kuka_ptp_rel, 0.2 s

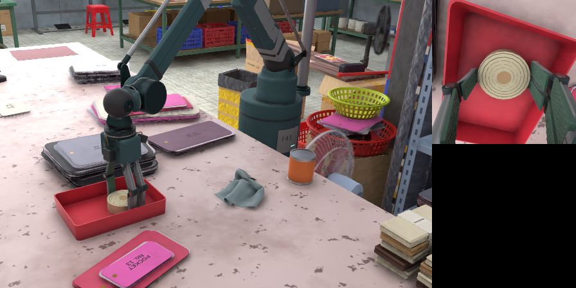R joints 69 48 129 0 90 5, 374 -908 784, 0 0 -100, 96 27 0, 105. Torso joints 88. Camera 1521 -1387 1515, -74 53 -41, 57 82 3

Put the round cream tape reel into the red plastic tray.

GRIP(118.6)
